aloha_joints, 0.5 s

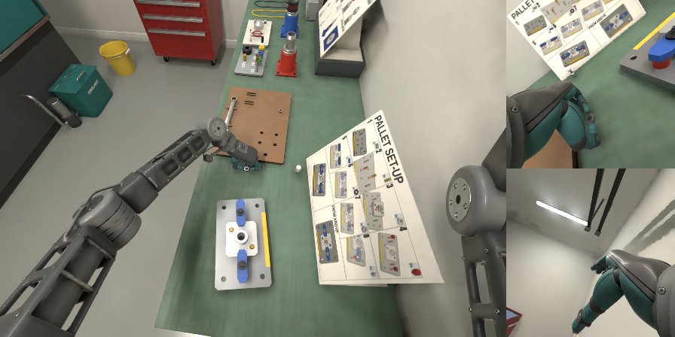R joints 86 12 -16 97 16 -72 24, 604 -151 1692, 90 23 -37, 38 -1 92, 96, tips 15 -12 123, 21 106 124, 4 106 125, -13 107 122. L joints 58 17 -63 49 92 -67 -73, 617 75 899, 0 0 -100, 1 100 0, 13, tips 18 -27 107, 18 -67 108, 6 -43 74, -10 -40 66. Torso joints 450. Base. Head 6 60. Camera 226 7 1597, 49 5 -87, 11 -99 0
[1.004, 0.296, -1.102, 0.863, 1.607, -1.170, -1.272, 0.13, 0.018, -0.027, 0.107, 0.018, -0.067, 0.108, 0.006, -0.043, 0.074, -0.010, -0.040, 0.066, 1.498, 0.212, -0.282, 1.696, 0.280, -1.259, 0.411, 1.00, 0.015, -0.012, 0.123, 0.021, 0.106, 0.124, 0.004, 0.106, 0.125, -0.013, 0.107, 0.122, 0.450, 0.000, 0.000, 0.000, 0.110, 1.050]

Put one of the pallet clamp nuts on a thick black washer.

[1.003, 0.295, -1.102, 0.861, 1.607, -1.169, -1.273, 0.03, 0.018, -0.032, 0.107, 0.019, -0.057, 0.108, 0.006, -0.043, 0.075, -0.010, -0.040, 0.066, 1.498, 0.212, -0.282, 1.696, 0.280, -1.259, 0.411, 1.00, 0.015, -0.012, 0.123, 0.021, 0.106, 0.124, 0.004, 0.106, 0.125, -0.013, 0.107, 0.122, 0.450, 0.000, 0.000, 0.000, 0.110, 1.050]
